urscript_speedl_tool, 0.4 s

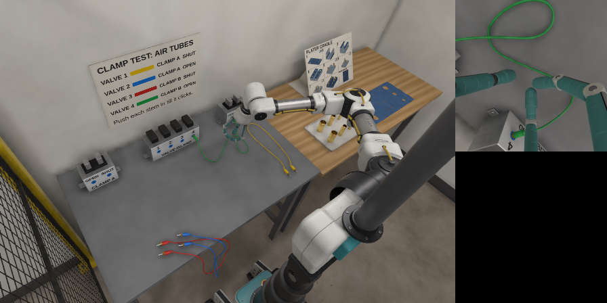R 97 1001 892, -22 97 11, -43 1 -91, 18, tips 0 -29 200, 7 5 199, -8 4 200. Base. Camera 1955, 6 78 63, 100 -8 0

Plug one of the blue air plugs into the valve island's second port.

speedl(in_tool([0.027, 0.236, 0.000, -0.07, -0.02, -0.28]), a=5)
rq_move(229)
set_thumb([0.000, 0.000, 0.000])
set_index([0.000, 0.000, 0.000])
set_middle([0.000, 0.000, 0.000])
set_base([0.000, 0.000, 0.000])
